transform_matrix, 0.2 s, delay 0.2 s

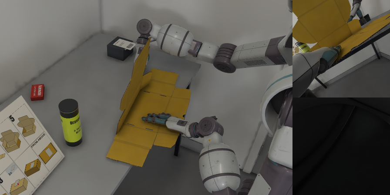R 782 -253 822, -2 5 -100, -24 97 5, 119, tips -2 -32 139, 31 178 119, 6 190 126. L 512 -6 742, 36 -1 -93, -93 -3 -36, 35, tips 66 -130 91, 38 -178 118, 7 -191 124. Base. Camera 172 929 1810, 33 -68 -65, -88 -47 4
right matrix: -0.970 -0.243 -0.016 0.782 -0.244 0.968 0.051 -0.253 0.003 0.054 -0.999 0.822; gripper: 0.119; thumb: -0.002 -0.032 0.139; index: 0.031 0.178 0.119; middle: 0.006 0.190 0.126
left matrix: 0.021 -0.931 0.363 0.512 -1.000 -0.027 -0.010 -0.006 0.019 -0.363 -0.932 0.742; gripper: 0.035; thumb: 0.066 -0.130 0.091; index: 0.038 -0.178 0.118; middle: 0.007 -0.191 0.124
base: 0.000 0.000 0.000

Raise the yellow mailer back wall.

right matrix: -0.949 -0.314 -0.014 0.788 -0.315 0.948 0.045 -0.249 -0.001 0.047 -0.999 0.824; thumb: -0.002 -0.035 0.138; index: 0.038 0.177 0.120; middle: 0.007 0.189 0.126
left matrix: 0.028 -0.958 0.285 0.513 -0.999 -0.032 -0.012 -0.005 0.020 -0.284 -0.959 0.731; gripper: 0.020; thumb: 0.067 -0.129 0.092; index: 0.037 -0.175 0.121; middle: 0.004 -0.176 0.139
